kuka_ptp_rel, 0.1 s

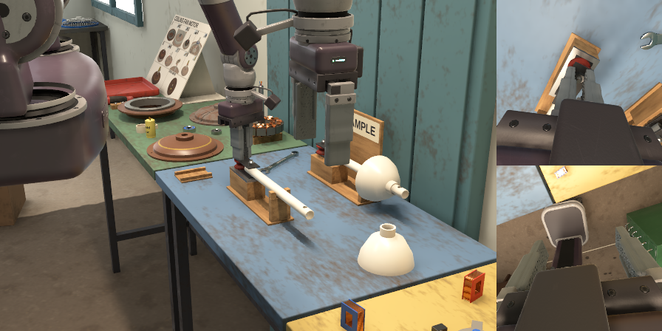R joints 0 19 16 116 0 30 0, 397 -191 1134, 0 0 -100, 0 -100 0, 94. L joints 30 61 28 63 0 28 86, 456 417 911, 0 0 -100, 90 44 0, 13. Torso joints 889. Camera 125 -855 1368, 25 90 -35, 96 -27 -2

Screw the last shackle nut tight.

L: GRIP(8.3)
